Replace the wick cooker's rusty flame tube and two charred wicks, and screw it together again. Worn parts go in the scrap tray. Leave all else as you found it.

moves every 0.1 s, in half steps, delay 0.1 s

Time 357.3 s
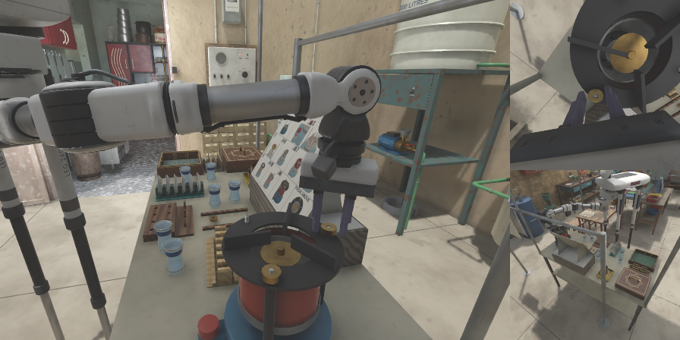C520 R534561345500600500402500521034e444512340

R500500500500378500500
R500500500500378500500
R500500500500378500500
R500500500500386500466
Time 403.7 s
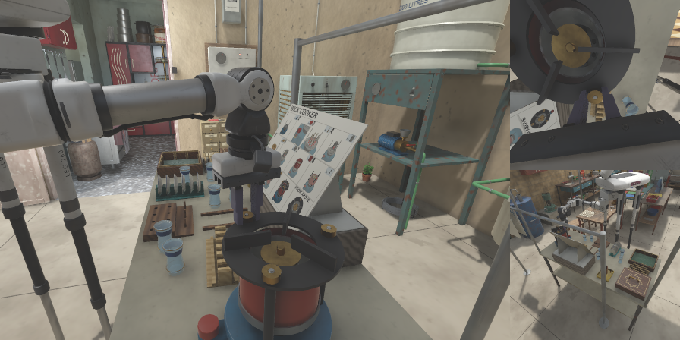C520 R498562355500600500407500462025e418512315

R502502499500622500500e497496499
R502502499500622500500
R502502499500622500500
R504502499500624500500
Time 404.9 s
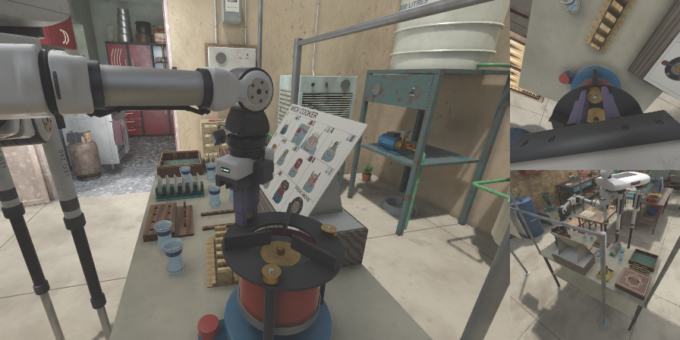C520 R498562355500600500567500574024e417502317

R503502497500622500500
R503502497500622500500e500482506
R503502497500622500500
R503502497500622500500
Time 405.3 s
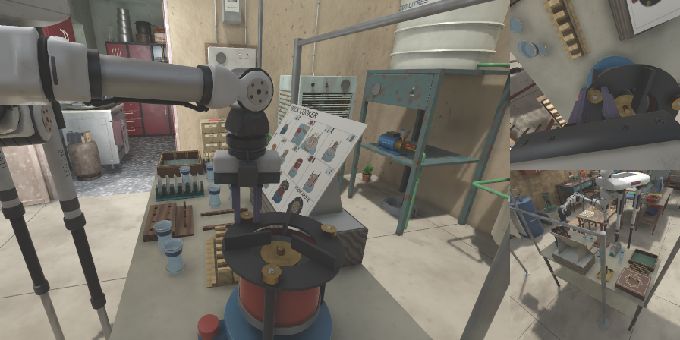C520 R498562356500600500599500483024e416496318

R503502497500616500515
R503502497500574500510
hold
R503502497498504501500
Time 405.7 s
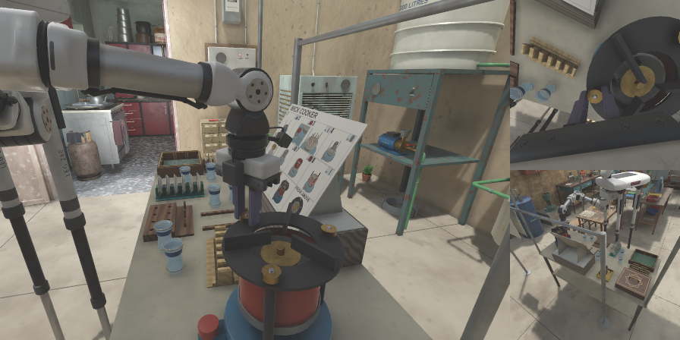C520 R498562355500600500575500434033e416492320

R500500500500492500500
R498498501500450500500
R498500501500404500500
R500500500500382500500
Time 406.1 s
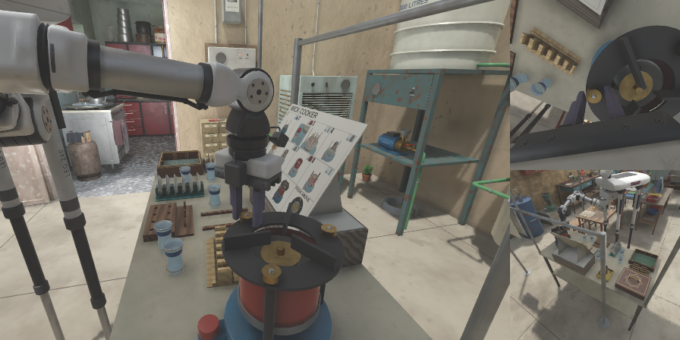C520 R498562355500600500593500464034e416494319

R502500499500378500500
R500500500500378500500
R500500500500378500500
R500500500500378500500
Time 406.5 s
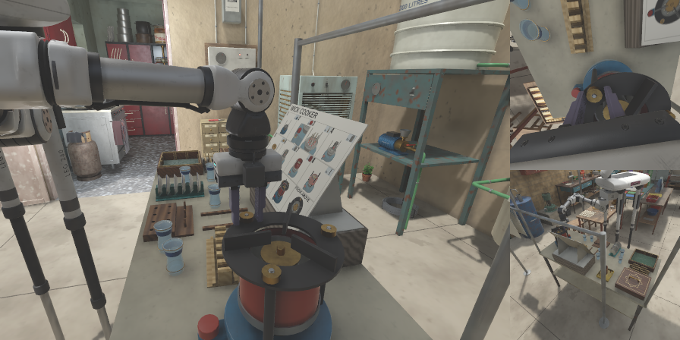C520 R498562355500600500586500550034e416499317

R500500500500378500500
R501500502499378498500
R501500502499378498500e502526495
R500500500498378501500
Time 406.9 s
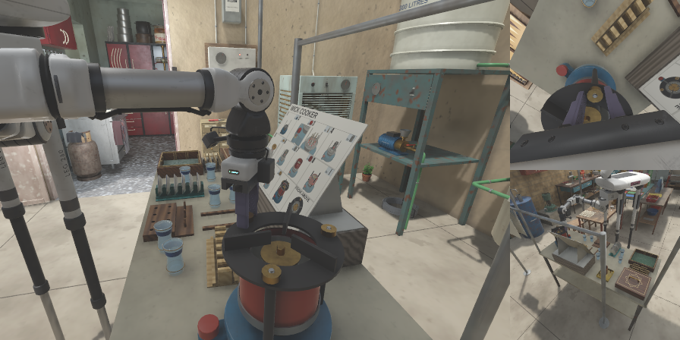C520 R499562355501600500526500597034e417503316

R500502500500378500500
R499502498500378500500
R497502499500378500500
R500500500500378500500
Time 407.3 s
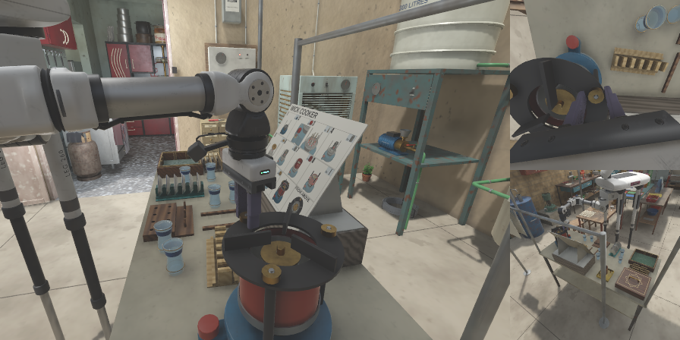C520 R498562355500600500432500573034e417508315

R500500500500378500500
R502500499500378500500
R502500499498378501500
R500500500498378501500
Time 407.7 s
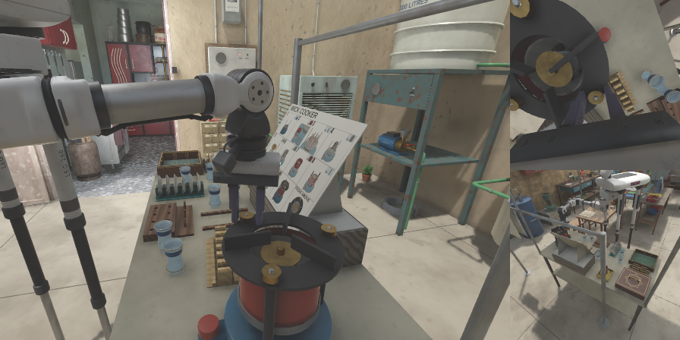C520 R499562355500600500400500504034e417511315

R501500502500378500500
R500500500500378500500
R500500500500378500500
R500500500500378500500
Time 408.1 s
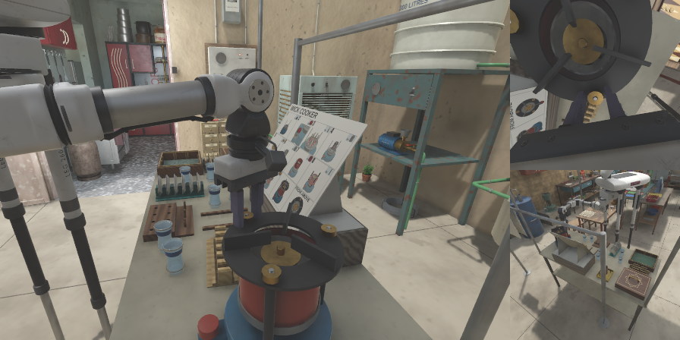C520 R498562355501600500444500417034e418513315

R500500500498386501466
R500500500498428501500
R500500500500472500500
hold
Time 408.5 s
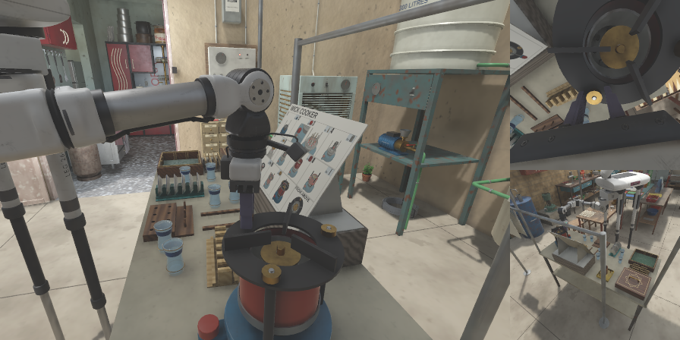C520 R498562355500600500495500400034e418514315

hold
hold
R499500498500510500500
R499500498500550500500
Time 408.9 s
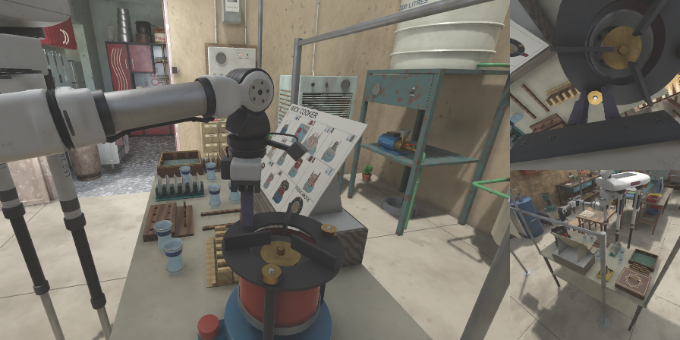C520 R499562356501600500495500400024e418514315

R499500498500594500500e500498500
R499500498500616500500
R499500498500620500500
R499500498500620500500
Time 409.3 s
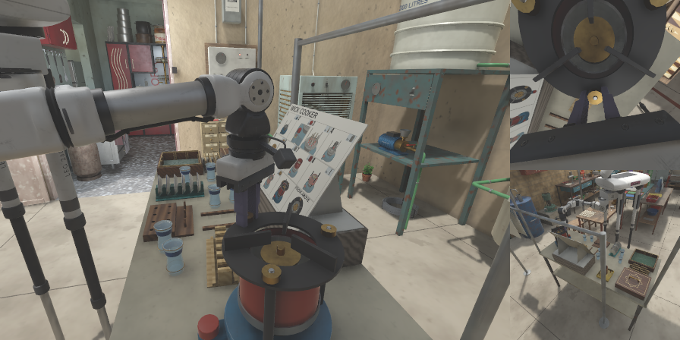C520 R498562355500600500434500425024e418514315

R500500500500620500500
R500500500502618499500
R502500499502618499500
R502500499500620500500
